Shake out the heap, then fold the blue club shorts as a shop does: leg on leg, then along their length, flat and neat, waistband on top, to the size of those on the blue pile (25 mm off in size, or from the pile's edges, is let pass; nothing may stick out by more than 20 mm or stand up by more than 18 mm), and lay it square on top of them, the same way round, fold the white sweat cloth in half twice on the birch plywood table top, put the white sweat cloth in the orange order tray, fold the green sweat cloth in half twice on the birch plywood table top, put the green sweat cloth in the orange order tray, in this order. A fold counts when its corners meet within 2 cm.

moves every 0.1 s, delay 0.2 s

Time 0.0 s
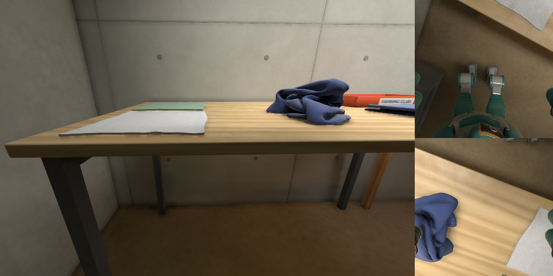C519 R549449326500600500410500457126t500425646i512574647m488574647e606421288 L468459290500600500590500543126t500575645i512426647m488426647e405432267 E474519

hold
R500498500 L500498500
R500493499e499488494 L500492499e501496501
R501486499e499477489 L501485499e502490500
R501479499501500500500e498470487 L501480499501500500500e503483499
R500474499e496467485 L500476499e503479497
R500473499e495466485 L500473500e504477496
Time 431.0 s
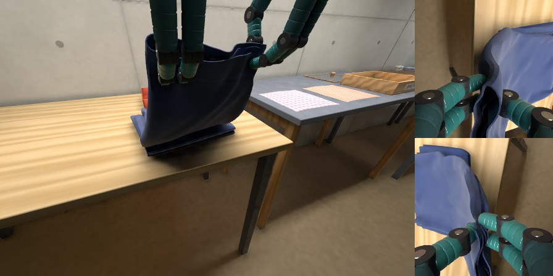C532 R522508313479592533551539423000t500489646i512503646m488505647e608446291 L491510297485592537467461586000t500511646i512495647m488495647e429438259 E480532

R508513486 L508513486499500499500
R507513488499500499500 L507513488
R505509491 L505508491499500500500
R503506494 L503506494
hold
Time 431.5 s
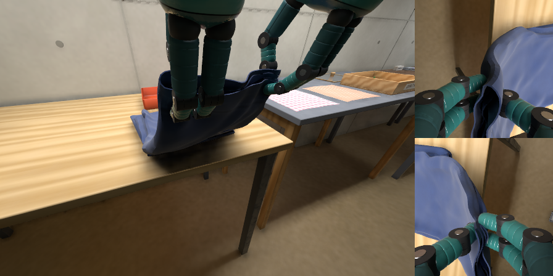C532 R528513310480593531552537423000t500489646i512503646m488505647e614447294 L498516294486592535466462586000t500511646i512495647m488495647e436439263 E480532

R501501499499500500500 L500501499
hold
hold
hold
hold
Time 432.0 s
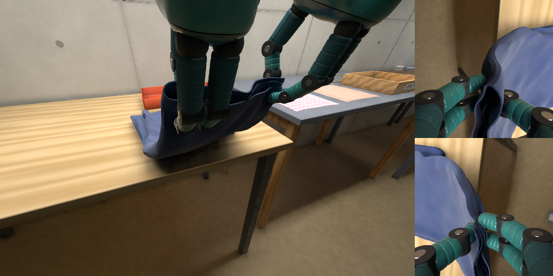C532 R526515306480593531551537422000t500489646i512503646m488505647e612448290 L496517290486593535466462586000t500511646i512495647m488495647e433440261 E480532

R501499497 L502499498
R502499495 L503499496
R502498495 L503499495
R502498495500499500500 L502498495500499499500
R500499494500498500500e503518502 L502498496
R500499495e504541505 L502499496
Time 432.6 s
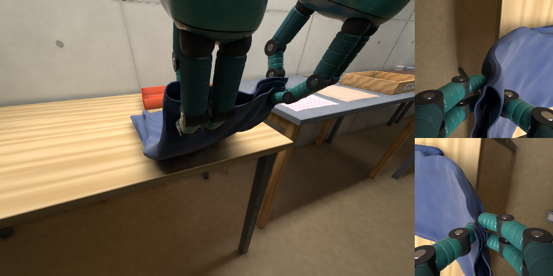C532 R530514307480593531552537423000t500489646i512503646m488505647e616447293 L500517291486593535465463586000t500511646i512495647m488495647e437440264 E480532

R503500497500501500500e505544504 L502500497
R504499499e504524500
hold
hold
hold
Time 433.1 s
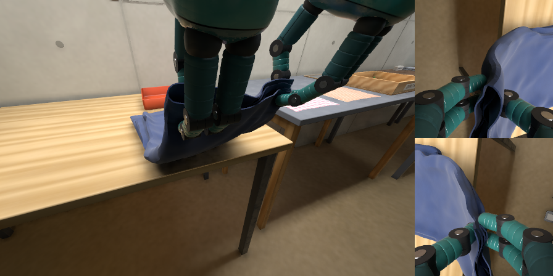C532 R528515302480593531552537423000t500489646i512503646m488505647e614462290 L497517287486593535465463586000t500511646i512495647m488495647e434440261 E480532

R500499501
R498498504499500500500 L498498503499500500500
R494497507498500499500 L494497506497500499500
R491495510496500497500 L491495510496500498500
R489494514495500497500 L489494513495501498500
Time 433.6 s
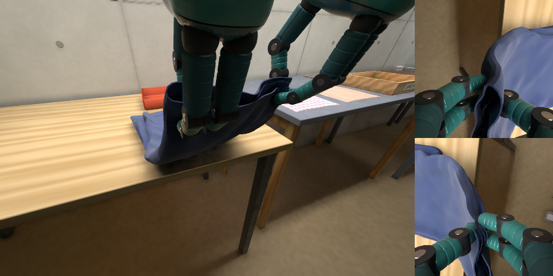C532 R530514307480593529553536423000t500489646i512503646m488505647e616462295 L499516291487594533465465587000t500511646i512495647m488495647e436440263 E480532

R488493516495500497500 L489493515494501498500
R488493516494500496500 L489493515493500498500
R488493515494500496500 L489493515493500497500
R488492515494500496500 L489493515493500497500
R489492516494500495500 L489493515493500497500
